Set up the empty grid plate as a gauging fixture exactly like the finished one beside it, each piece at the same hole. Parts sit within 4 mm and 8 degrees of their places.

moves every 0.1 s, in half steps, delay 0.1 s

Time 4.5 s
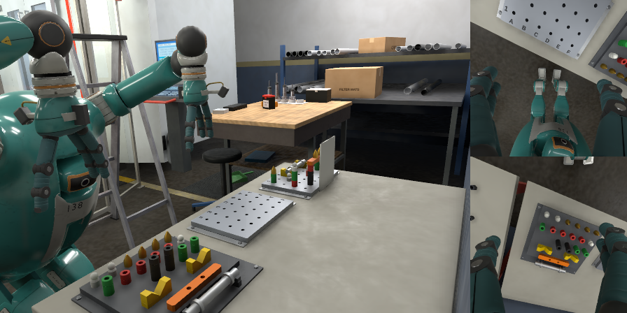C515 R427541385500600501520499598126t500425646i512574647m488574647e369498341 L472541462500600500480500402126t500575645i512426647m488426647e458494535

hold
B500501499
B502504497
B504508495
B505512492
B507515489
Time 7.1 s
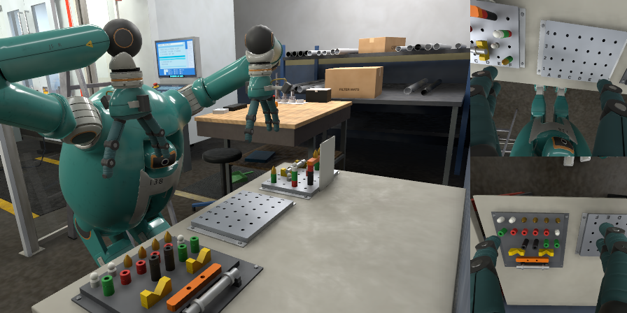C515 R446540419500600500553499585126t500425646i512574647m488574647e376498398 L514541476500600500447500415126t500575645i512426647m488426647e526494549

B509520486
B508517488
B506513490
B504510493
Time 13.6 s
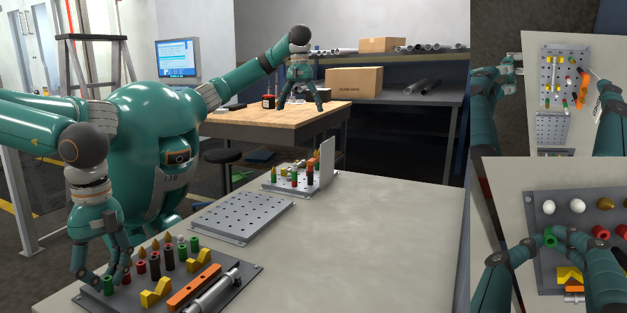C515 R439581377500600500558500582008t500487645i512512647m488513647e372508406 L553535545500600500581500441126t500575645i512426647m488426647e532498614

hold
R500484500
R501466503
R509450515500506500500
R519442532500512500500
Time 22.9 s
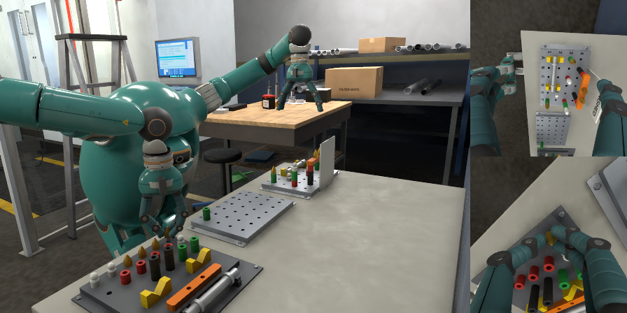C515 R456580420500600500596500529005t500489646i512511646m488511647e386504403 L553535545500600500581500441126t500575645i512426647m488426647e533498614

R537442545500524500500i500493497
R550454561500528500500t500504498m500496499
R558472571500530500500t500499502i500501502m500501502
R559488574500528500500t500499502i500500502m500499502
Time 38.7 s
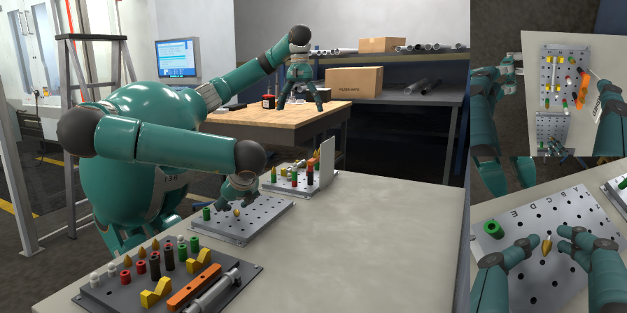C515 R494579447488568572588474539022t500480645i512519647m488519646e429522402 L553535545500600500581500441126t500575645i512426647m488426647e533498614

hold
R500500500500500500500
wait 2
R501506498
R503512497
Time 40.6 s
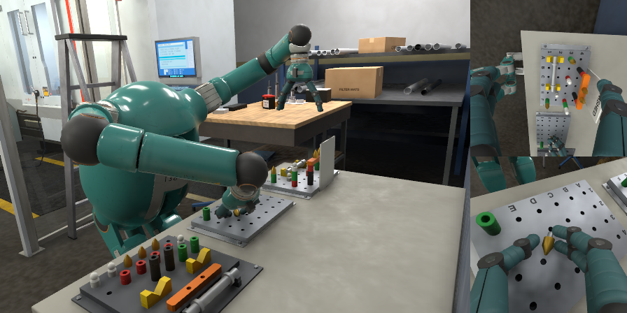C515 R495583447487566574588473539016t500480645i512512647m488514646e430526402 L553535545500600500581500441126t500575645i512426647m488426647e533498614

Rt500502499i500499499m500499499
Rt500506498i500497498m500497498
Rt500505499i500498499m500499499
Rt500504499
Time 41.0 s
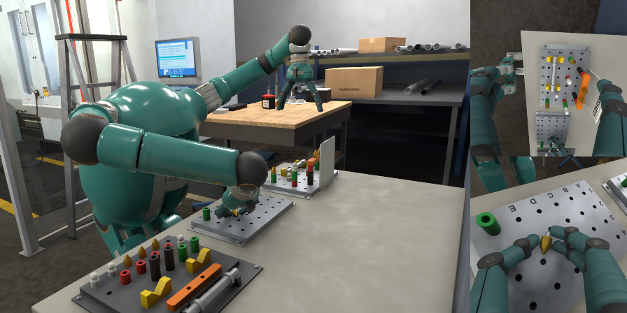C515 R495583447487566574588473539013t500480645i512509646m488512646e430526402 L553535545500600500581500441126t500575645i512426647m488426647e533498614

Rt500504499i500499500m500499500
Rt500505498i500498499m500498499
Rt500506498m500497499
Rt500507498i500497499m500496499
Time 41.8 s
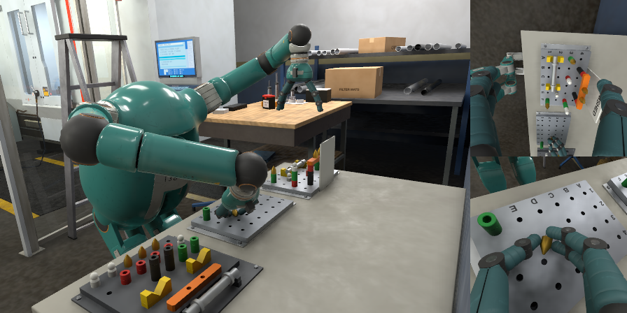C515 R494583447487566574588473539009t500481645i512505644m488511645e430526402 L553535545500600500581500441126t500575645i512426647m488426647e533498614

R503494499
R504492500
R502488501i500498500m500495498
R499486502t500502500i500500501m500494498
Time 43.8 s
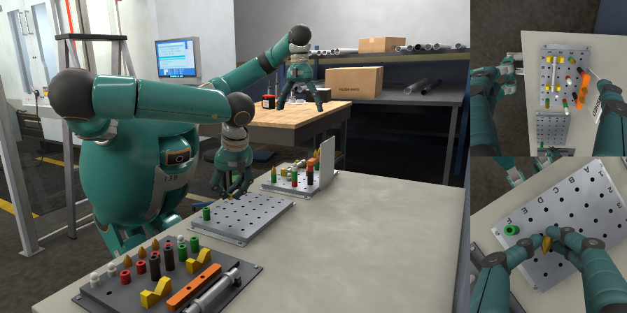C515 R491571447490593536591494540007t500483645i512505645m488511646e427506404 L553535545500600500581500441126t500575645i512426647m488426647e532498614

R485486504465504500500
R483488504465504500500e505462518
R481488503465504500500e506460520
R481490503465502500500e512462523
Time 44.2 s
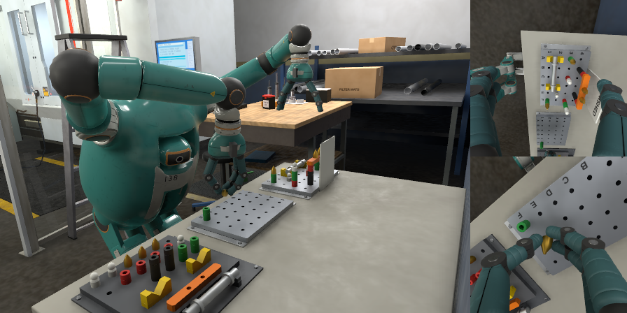C515 R488568447491599510593505537007t500484645i512505645m488511646e427498408 L553536545500600500581500441126t500575645i512426647m488426647e533498614

R481492505465502500500
R480496506464502497500m500495498
R481498505464502497500
R481498503466504498500
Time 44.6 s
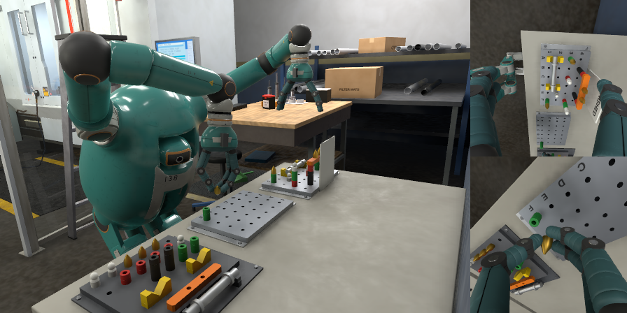C515 R483567447492598483593513533007t500483645i512505645m488510646e431490413 L553535545500600500581500441126t500575645i512426647m488426647e533498614

R481500505466504498500
R481502505466502498500
R481506505466500498500
R483510504464500497500
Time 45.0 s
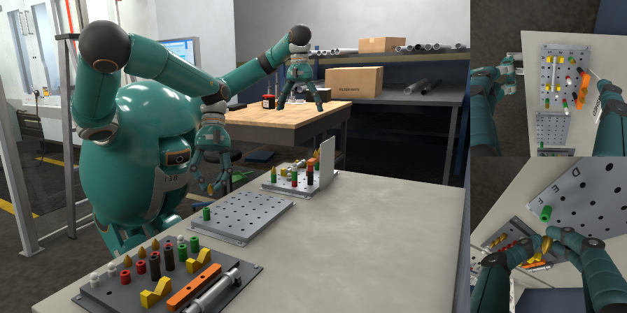C515 R479567447493591458594520527007t500483645i512505645m488510646e437485419 L553535545500600500581500441126t500575645i512426647m488426647e533498614

R486512502466500498500
R490516502470500498500e549492548
R495518502477500497500e543500541
R498520504487500499500
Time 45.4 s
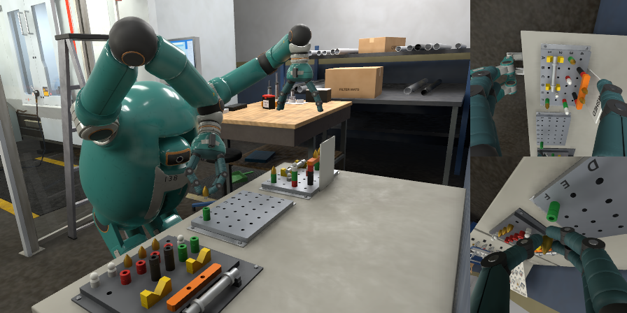C515 R476570447494578438595524521007t500483645i512505645m488510646e448483429 L553535545500600500581500441126t500575645i512426647m488426647e533498614

R499520502
R500512500
R500504500
hold
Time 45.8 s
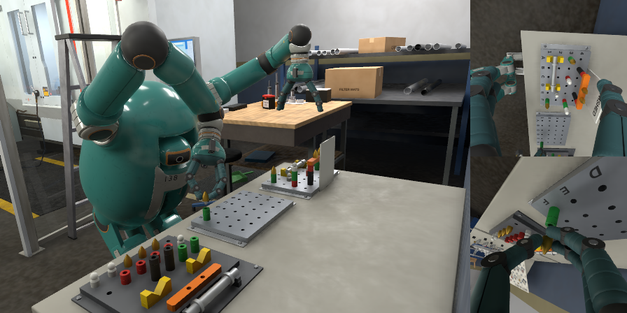C515 R476573447494576435595525520007t500483645i512505645m488510646e453485432 L553535545500600500581500441126t500575645i512426647m488426647e533498614

hold
R500506500
R499514497
R499516497
R500512500
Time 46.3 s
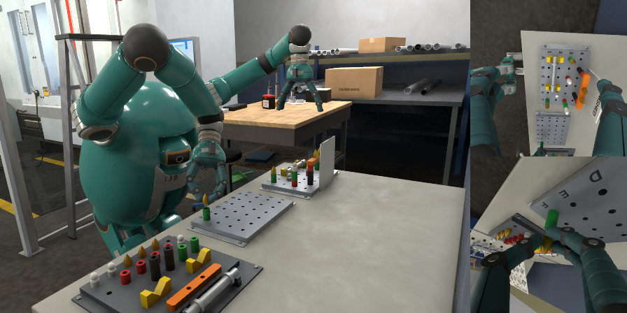C515 R476575447494576435595525520007t500483645i512505645m488510646e453486432 L553535545500600500581500441126t500575645i512426647m488426647e533498614

R500510500
R500510500
R500510500m500494497
R499512497t500504499m500493497
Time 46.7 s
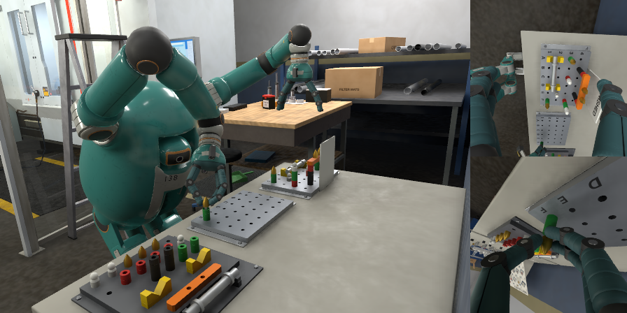C515 R476577447494576435595525520006t500483645i512503645m488510646e455488432 L553535545500600500581500441126t500575645i512426647m488426647e532498614

Rt500505498i500499500m500492497
R500502500m500493498
Rt500507498
Rt500505499
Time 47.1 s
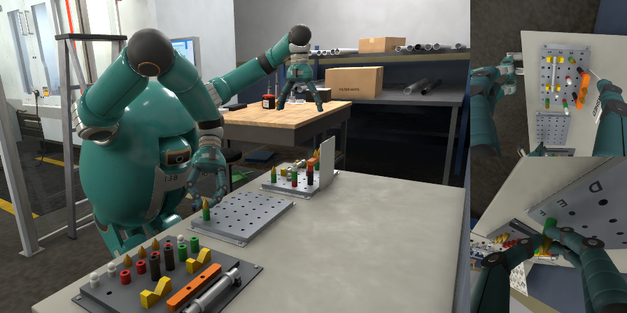C515 R476579447494576435595525520005t500484645i512504645m488509646e455488432 L553535545500600500581500441126t500575645i512426647m488426647e532498614

Rt500504499m500495498
Rt500501499i500499500m500498499
Rt500499500i500501500m500501500
Rt500498500i500503500m500502500
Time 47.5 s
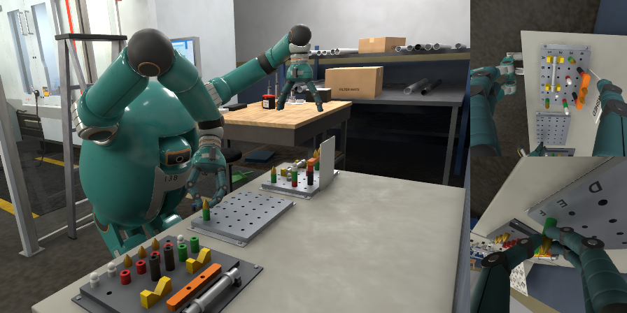C515 R476579447494576435595525520006t500483645i512503645m488509646e455488432 L553535545500600500581500441126t500575645i512426647m488426647e533498614

Rt500497500i500504500m500503500
Rt500496500i500505501m500504500
Rt500496500i500511501m500507500
Rt500499500i500511501
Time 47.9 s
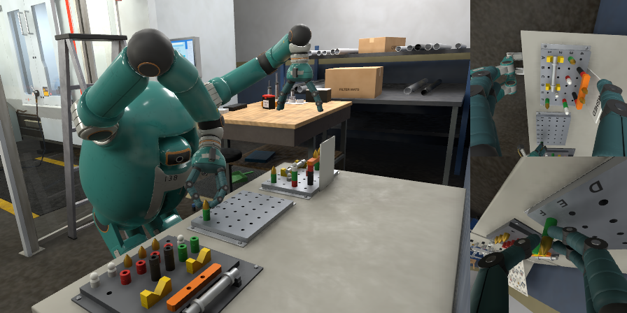C515 R476579447494576435595525520014t500479645i512508645m488513646e455489432 L553535545500600500581500441126t500575645i512426647m488426647e533498614

Rt500502500
Rt500502500i500505501
hold
hold
R500484500
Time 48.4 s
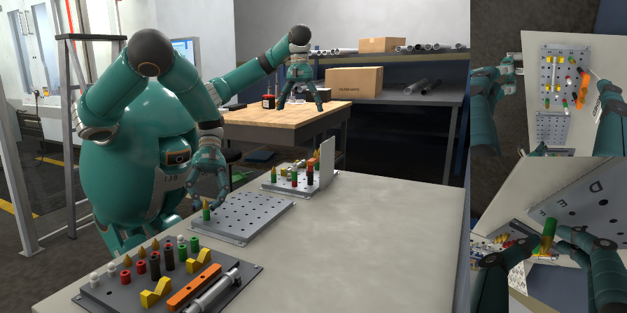C515 R476579447494576435595525520021t500480645i512518647m488518646e455489432 L553535545500600500581500441126t500575645i512426647m488426647e533498614

R498464499500502500500
R496446494502506496500
R489438484505510493500
R471446461509518489500e416468457
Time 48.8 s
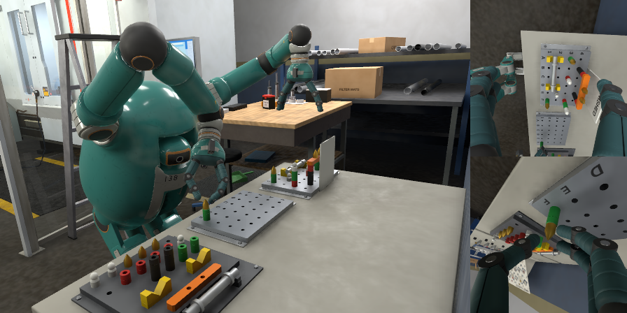C515 R476572447494576436595523519021t500480645i512518647m488518646e451484430 L553535545500600500581500441126t500575645i512426647m488426647e533498614

R454464436511526485500e392482437
R447480422514530484500e377504426
R445488421516530483500e369520431
R443496420518528484500e361534439
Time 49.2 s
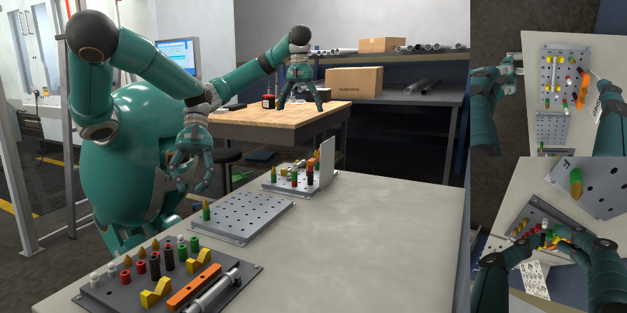C515 R467563435492582444599512503021t500480645i512518647m488518646e428481418 L553535545500600500581500441126t500575645i512426647m488426647e533499614

R443502420517528486500e362544450
R443506420517530486500
R443508420519530487500
R443512420521528487500
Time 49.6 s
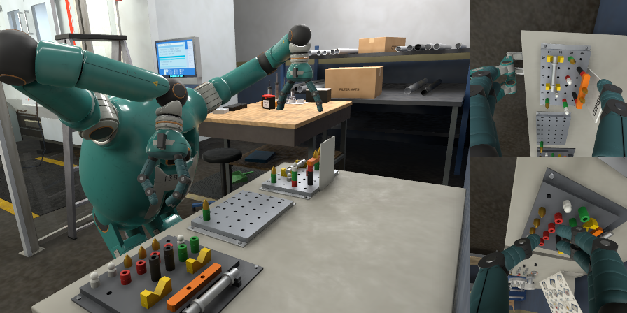C515 R454563418492590458598501482021t500480645i512518647m488518646e397490407 L553535545500600500581500441126t500575645i512426647m488426647e532498614

R443516420520526489500
R443520420522526490500
R444526423524526491500
R447532426524526491500
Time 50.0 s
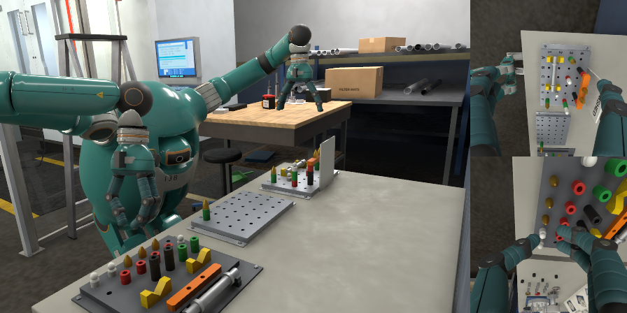C515 R442567401494597476592497462021t500480645i512518647m488518646e372505407 L553535545500600500581500441126t500575645i512426647m488426647e532498614

R450538430524524491500
R461544446521520492500
R473544462516516494500
R487534481511510496500
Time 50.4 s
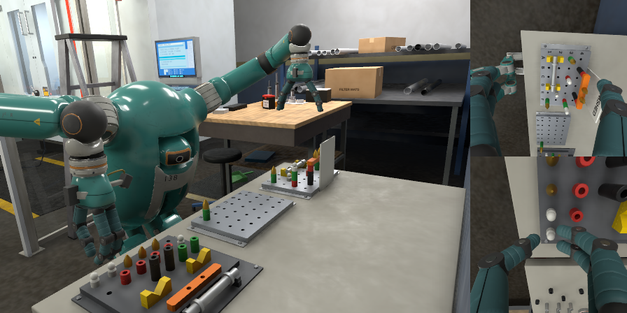C515 R432575387498600495584499445021t500480645i512518647m488518646e362511411 L553535545500600500581500441126t500575645i512426647m488426647e532498614

R496522494
R500512500
hold
hold
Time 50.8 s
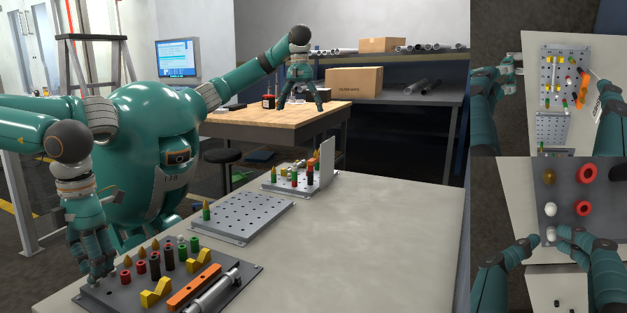C515 R430581384500600500581500442021t500480645i512518647m488518646e361512411 L553535545500600500581500441126t500575645i512426647m488426647e532498614

hold
R503504499
R505508498
R503508497
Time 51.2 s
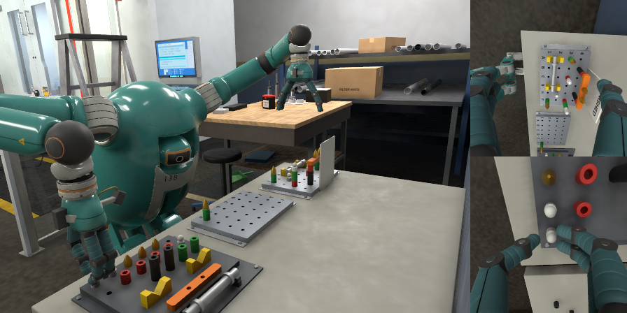C515 R430582384500600500581500442021t500480645i512518647m488518646e362511410 L553535545500600500581500441126t500575645i512426647m488426647e532498614

R501506498
R500506500
R500506500
R500508500
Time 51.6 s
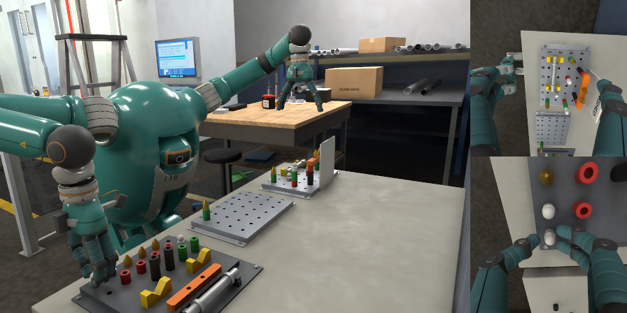C515 R430583384500600500581500442021t500480645i512518647m488518646e362511410 L553535545500600500581500441126t500575645i512426647m488426647e532498614

R500508500
hold
hold
Rt500504500i500495500m500497501
Rt500505500m500496501
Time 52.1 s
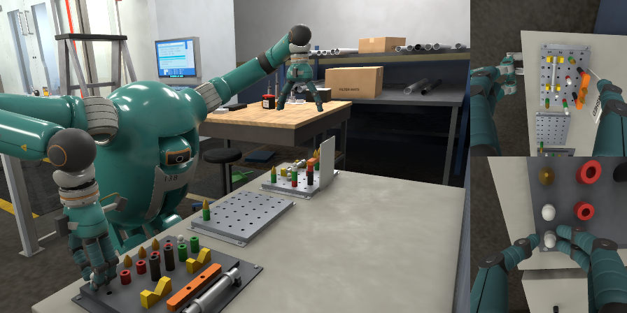C515 R430584384500600500581500442021t500480645i512518647m488518646e362511410 L553535545500600500581500441126t500575645i512426647m488426647e532498614

Rt500505500i500494500m500496500
Rt500505500i500494500m500494500
Rt500505500i500494500m500494500
Rt500505500i500494500m500495500
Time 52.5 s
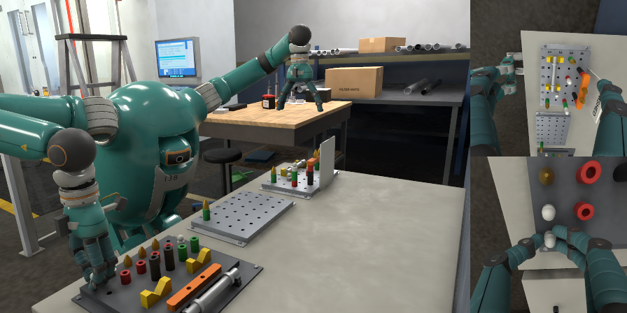C515 R430584384500600500581500442010t500486646i512512647m488514647e362511410 L553535545500600500581500441126t500575645i512426647m488426647e532498614

Rt500502499i500498499m500498499
Rt500505498i500496498m500496498
Rt500508496i500494497m500494497
Rt500509496i500493497
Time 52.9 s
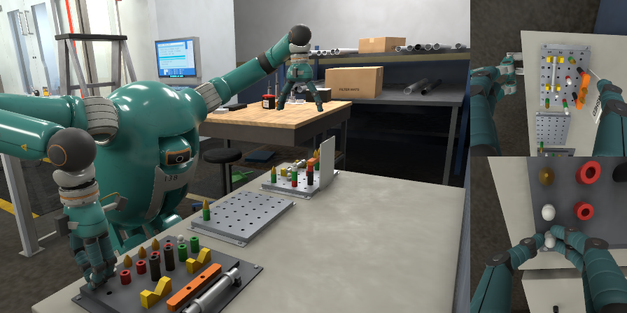C515 R431584384500600500581500442007t500487646i512510647m488512647e362511410 L553535545500600500581500441126t500575645i512426647m488426647e532498614

Rt500510496i500493497m500493497
hold
Ri500493497
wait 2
R500484500
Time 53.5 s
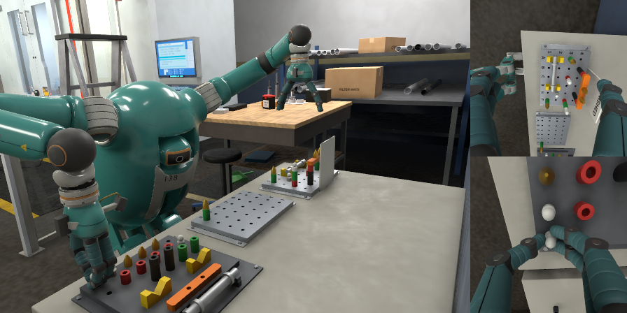C515 R430584384500600500581500442005t500488645i512510647m488511647e362511410 L553535545500600500581500441126t500575645i512426647m488426647e532498614

R503466503
R513450515500504500500
R525444528500506500500
R544450548500506500500
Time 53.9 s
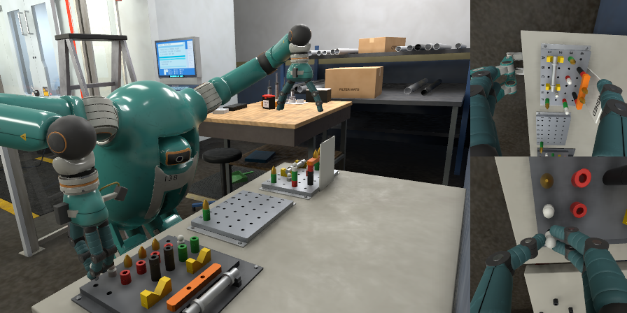C515 R432577385500600500581500441005t500488645i512510647m488511647e362511410 L553535545500600500581500441126t500575645i512426647m488426647e532498614

R560462563500508500500
R565472570500508500500
R566480573500508500500
R567486575501508498500e567466488
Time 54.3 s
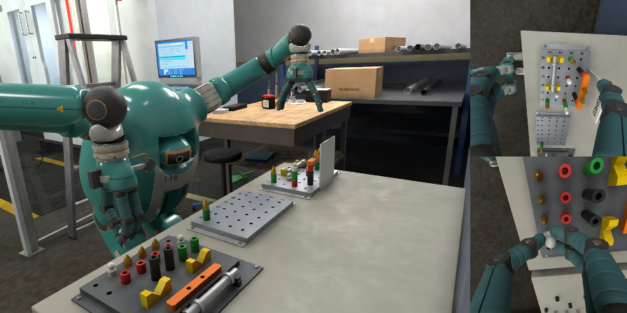C515 R443568398500600499577500437005t500488645i512510647m488511647e370507408 L553535545500600500581500441126t500575645i512426647m488426647e532498614

R569490576503508499500e569460491
R568492574501508498500e577460494
R568498574500508500500e584462498
R567502575501508498500e586464503
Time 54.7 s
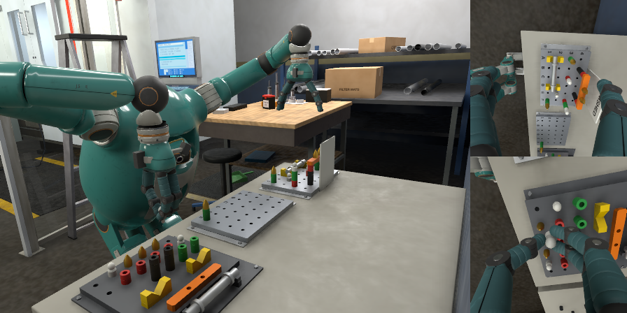C515 R458566414500600499573500432005t500488645i512510647m488511647e385498405 L553535545500600500581500441126t500575645i512426647m488426647e533498614

R567504575501508498500e588468508
R567506575501508498500e592470514
R568514574501508498500e595476518
R566520573501508498500e597484523
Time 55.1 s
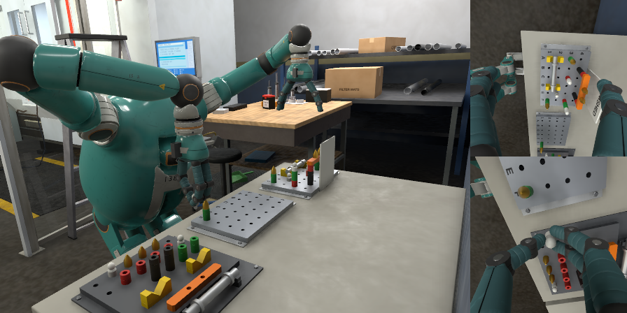C515 R473567431500600499569500427005t500488645i512510647m488511647e406491407 L553535545500600500581500441126t500575645i512426647m488426647e533498614

R562530569501508498500e594492526
R547542551503506499500e576504520
R529546533501504498500
R513538515
